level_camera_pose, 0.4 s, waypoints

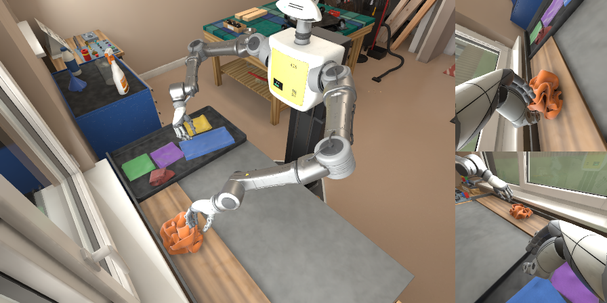R -244 885 991, 48 84 -24, -48 3 -88, 26, tips 15 29 134, 25 71 135, 6 72 135, -11 72 131. L -170 917 502, -24 90 -35, 83 1 -55, 32, tips 15 -27 135, 24 -75 136, 6 -75 135, -11 -75 132. Base. Camera 1061, -5 72 70, 100 7 0
R439721498548584476452503412026t500500500i500500500m500500500r500500500 L458729376476590465583501445032t500500500i500500500m500500500r500500500 B500500500

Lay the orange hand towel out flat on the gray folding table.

R457721492552565444426500432026t500501501i500501500 L449737375466587464573500431032
